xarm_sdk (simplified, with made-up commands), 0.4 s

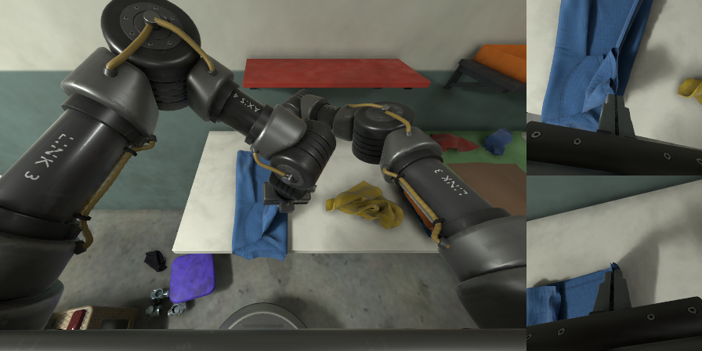R 776 -83 869, 54 3 -84, 4 -100 -1, 2. L 432 -54 925, 33 2 -94, 3 -100 -1, 2. Base. Head 0 49. Camera 129 0 1392, 66 0 -75, 0 -100 0
right.set_servo_cartesian([775.6, -83.2, 868.6, -179.6, -32.8, 2.0])
right.set_gripper_position(18)
left.set_servo_cartesian([432.4, -54.0, 924.9, -179.5, -19.3, 1.5])
left.set_gripper_position(12)
base.move(0.0, 0.0, 0.0)
head.move(-0.1, 48.6)

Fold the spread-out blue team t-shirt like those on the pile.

right.set_servo_cartesian([774.8, -96.2, 869.3, -179.6, -32.8, 1.9])
right.set_gripper_position(5)
left.set_servo_cartesian([431.8, -88.3, 939.9, -180.2, -21.0, -2.5])
left.set_gripper_position(2)
base.move(0.1, 0.0, 0.0)
